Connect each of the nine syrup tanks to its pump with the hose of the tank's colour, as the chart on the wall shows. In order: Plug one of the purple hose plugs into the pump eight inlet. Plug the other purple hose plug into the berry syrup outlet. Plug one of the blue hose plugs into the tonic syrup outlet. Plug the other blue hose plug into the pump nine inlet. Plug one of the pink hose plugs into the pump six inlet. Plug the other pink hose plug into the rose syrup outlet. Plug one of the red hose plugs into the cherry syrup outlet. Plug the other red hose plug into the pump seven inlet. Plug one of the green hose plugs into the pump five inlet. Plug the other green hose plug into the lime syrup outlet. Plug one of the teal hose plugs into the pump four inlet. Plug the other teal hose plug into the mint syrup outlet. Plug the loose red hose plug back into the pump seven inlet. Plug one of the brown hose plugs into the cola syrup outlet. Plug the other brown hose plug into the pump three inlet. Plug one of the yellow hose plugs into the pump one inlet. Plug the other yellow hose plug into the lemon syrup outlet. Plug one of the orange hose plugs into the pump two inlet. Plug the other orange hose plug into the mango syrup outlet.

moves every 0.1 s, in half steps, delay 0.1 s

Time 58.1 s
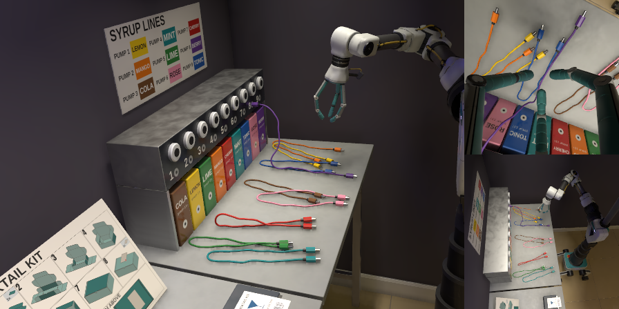C524 R578646642485598510443500418029t500479700i518511700m482510700e675587667

R521622441471622446500e410496495
R512624455481618445500
R504620466491614443500
R499606476501608448500
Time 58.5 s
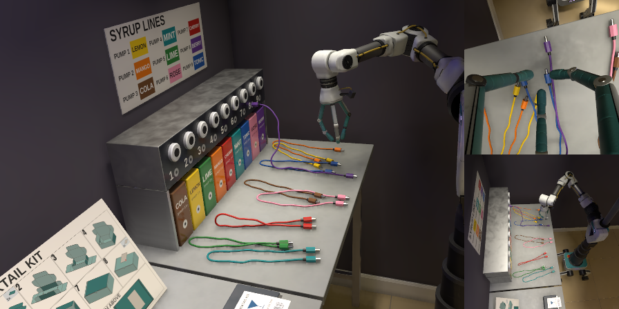C524 R584664633515599493406513468029t500479700i518511700m482510700e661586666

R499590484508602454500e423512488
R499566490518596465500
R500544492521586475500
R500524494519562487500
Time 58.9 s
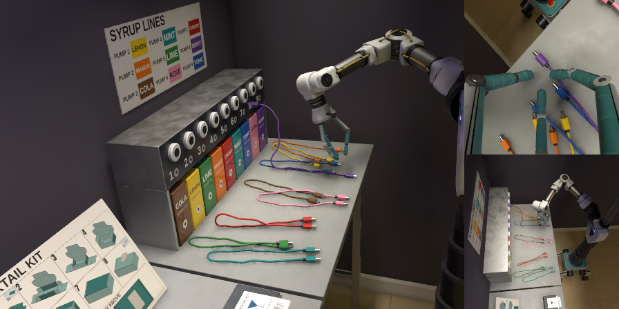C524 R584678630533593484409536521029t500479700i518511700m482510700e647587664

hold
R502502498
hold
hold
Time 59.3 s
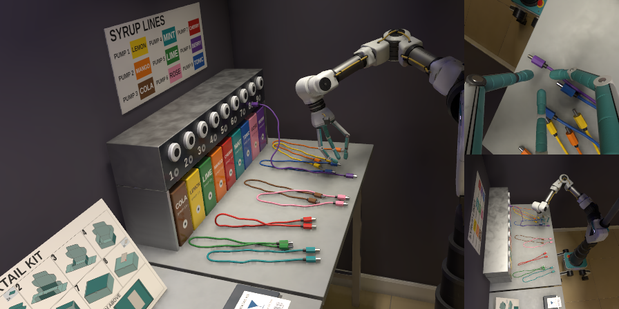C524 R584680630533593483417537542029t500479700i518511700m482510700e646587664

hold
R509516486500496500500
R517536477500494498500
R526556467500490498500
R528560467500490498500
